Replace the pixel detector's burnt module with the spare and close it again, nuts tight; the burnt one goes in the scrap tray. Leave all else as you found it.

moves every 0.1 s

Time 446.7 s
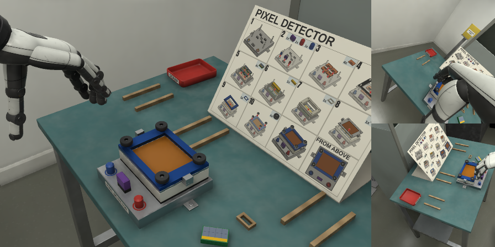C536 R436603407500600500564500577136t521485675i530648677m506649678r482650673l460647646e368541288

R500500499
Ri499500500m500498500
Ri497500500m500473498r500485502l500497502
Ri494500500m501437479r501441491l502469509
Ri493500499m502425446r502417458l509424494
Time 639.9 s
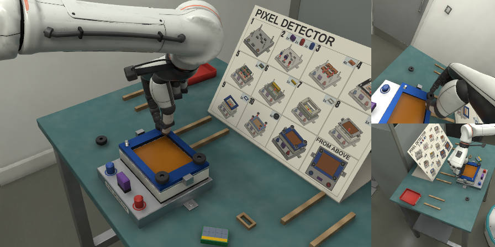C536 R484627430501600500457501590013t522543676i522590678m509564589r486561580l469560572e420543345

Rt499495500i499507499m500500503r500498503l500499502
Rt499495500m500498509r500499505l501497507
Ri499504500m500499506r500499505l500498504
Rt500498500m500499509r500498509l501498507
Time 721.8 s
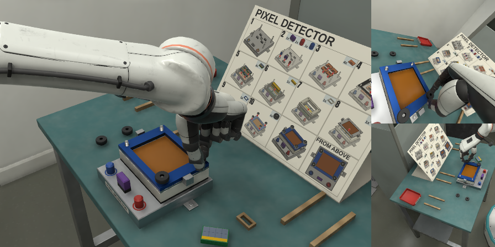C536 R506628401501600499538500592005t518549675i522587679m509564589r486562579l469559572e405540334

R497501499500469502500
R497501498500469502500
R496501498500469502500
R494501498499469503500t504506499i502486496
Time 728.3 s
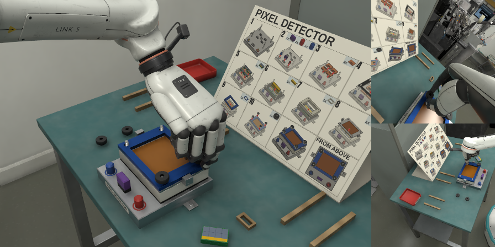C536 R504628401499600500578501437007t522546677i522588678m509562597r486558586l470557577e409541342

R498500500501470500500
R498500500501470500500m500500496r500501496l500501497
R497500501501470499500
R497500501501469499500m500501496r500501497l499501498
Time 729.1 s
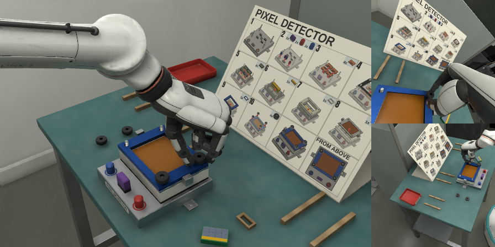C536 R505628401499600498597501525008t520549676i521591679m509564589r485561580l469559572e394540327

R496500500502477500500
R496501501501478501500
R496501501501479501500
R496501500501479501500
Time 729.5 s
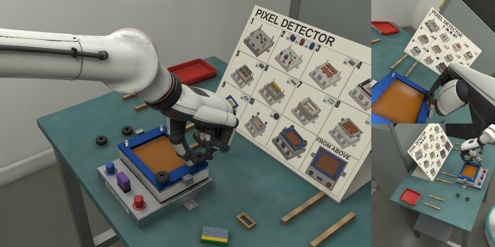C536 R505628401500600499583500556008t519549676i521592679m509564589r485561580l469559572e393540328

R496501500501479502500
R496501501501477502500
R496501501501476502500t503503499
R496501500501474502500
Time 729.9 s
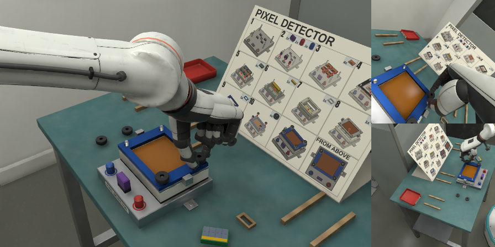C536 R505628401501600499563501578008t519549676i521591679m509564589r485561580l469559572e397540331

R496500500501473502500i502485496
R496500500501471502500
R495500499501469502500
R496500499500469502500
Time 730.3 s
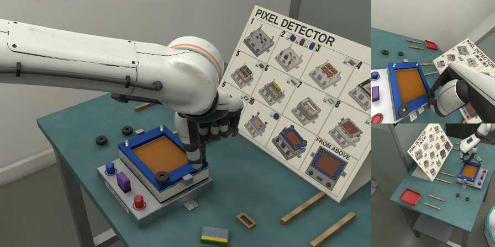C536 R504628401502600500519500598008t520548676i521590679m509564589r485561579l469559572e407540335

R496500499500468502500
R497500498500469503500
R497500498500470503500t502505499i502486496
R497501499499476502500
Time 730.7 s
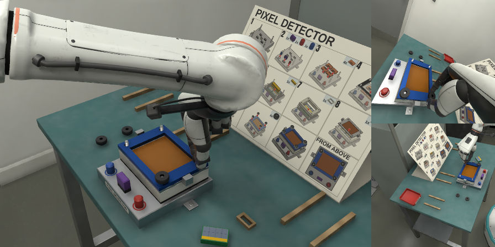C536 R504628401502600500473500596008t520547676i522589679m509564589r485561579l469559572e421543339

R498501499499483502500
R497500498499491502500
R498500498499497502500
hold
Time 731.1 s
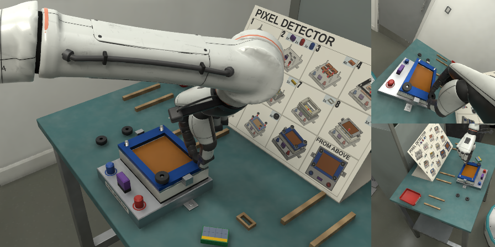C536 R504628401501600500457501590008t520547676i522588678m509564589r485561579l469559572e426544341

hold
R499499499500500500500
hold
hold
hold
R499499499500500500500
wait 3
Rt503507499i502489497
Rt501503499i501495498
Rt500500499i500501500
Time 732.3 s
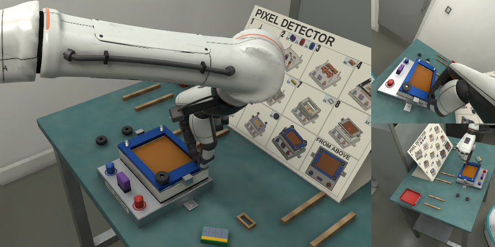C536 R504628401502600500457501590009t521546676i522588678m509564589r485561579l469559572e427544341

Rt500499500
Rt500498500i500501500
Rt500498501i500501500
Rt500497500i499503500
Rt501493500i500507500m500498507r500498506l501498505
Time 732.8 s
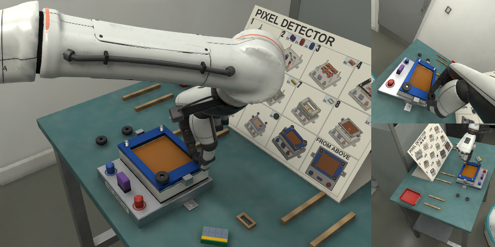C536 R504628401502600500457501590014t520542676i521592678m509564589r485561580l469559573e427544341

Rm500499508r500498507l500498506
Rm500500508r501499508l500498506
Rm500500508r501499507l500499506
R499500500500506501500m500499507r500498506l501499506
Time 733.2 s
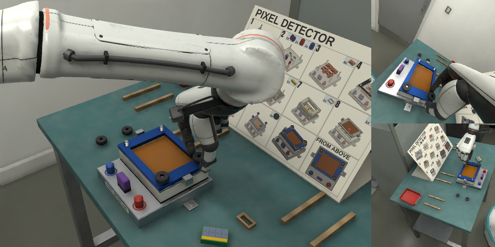C536 R504628401501600500458501591021t521537676i522597678m509563601r486558591l470556582e427544341

R498501499500516502500m500500503r500499504
R497501498500528501500m500500502
R497500499500538500500i499500500m500500502r500500501
R498500499500541499500
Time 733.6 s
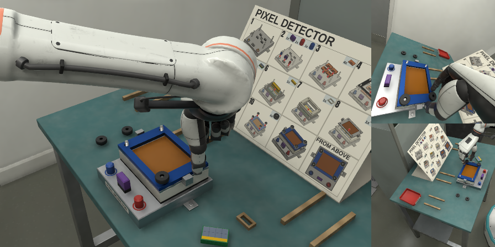C536 R503628401498600499495501600021t521537676i522596678m509562604r486557593l470556584e416541337

R499500499500538498500
R500500499500534498500
R499500500500531498500
R498500500500527498500t502497501
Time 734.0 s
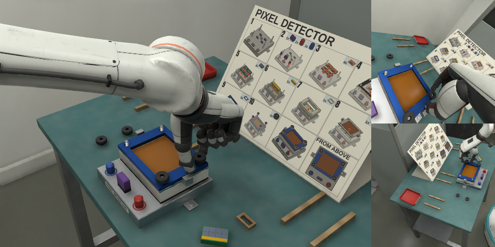C536 R504628401498600500551501586021t521538676i521597678m509562605r486557594l470556584e401540332

R499499500499524498500
R500499500499523499500
R499500500500522499500
R499500500500522499500
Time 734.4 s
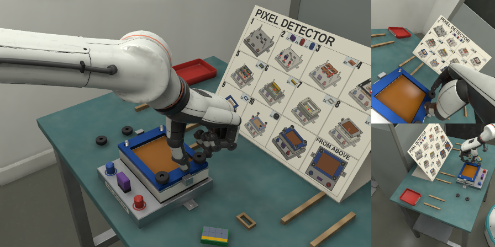C536 R504628401498600500578501563022t521536677i521597678m509562605r486557594l470556584e394540329

R499500500499522499500
R500500500499521499500
R500500500499522499500
R500500500499523499500t500501500
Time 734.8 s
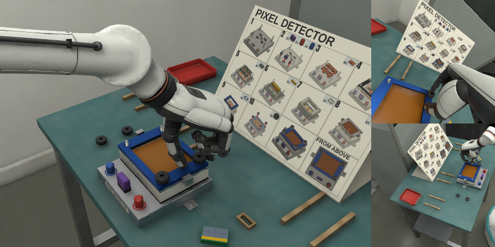C536 R504628401498600500594502534023t521536677i521597678m509562605r486557594l470556584e393540327

R500500500499524499500
R500500500499525499500
R501500500499527500500
R501500500499535500500
